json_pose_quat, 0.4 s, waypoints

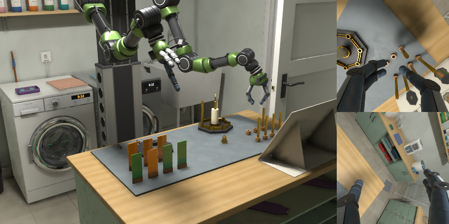R 845 -224 1294, 80 -4 -59, 53 -41 74, 126, tips 0 -75 146, 12 74 147, -12 74 147. L 598 433 1021, 0 -1 -100, 78 62 0, 26, tips 0 22 145, 12 -21 146, -12 -21 146. Base. Camera 1845 -883 1573, -80 50 -32, 54 84 -2
{"right": {"position": [0.845, -0.224, 1.294], "rotation": [0.258, 0.755, 0.475, 0.370], "gripper": 0.126, "thumb": [0.000, -0.075, 0.146], "index": [0.012, 0.074, 0.147], "middle": [-0.012, 0.074, 0.147]}, "left": {"position": [0.598, 0.433, 1.021], "rotation": [0.003, 0.435, 0.900, -0.004], "gripper": 0.026, "thumb": [0.000, 0.022, 0.145], "index": [0.012, -0.021, 0.146], "middle": [-0.012, -0.021, 0.146]}, "base": [0.000, 0.000, 0.000]}

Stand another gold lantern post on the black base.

{"right": {"rotation": [0.259, 0.755, 0.475, 0.369]}, "left": {"position": [0.619, 0.471, 0.980], "rotation": [0.001, 0.455, 0.891, 0.001]}}
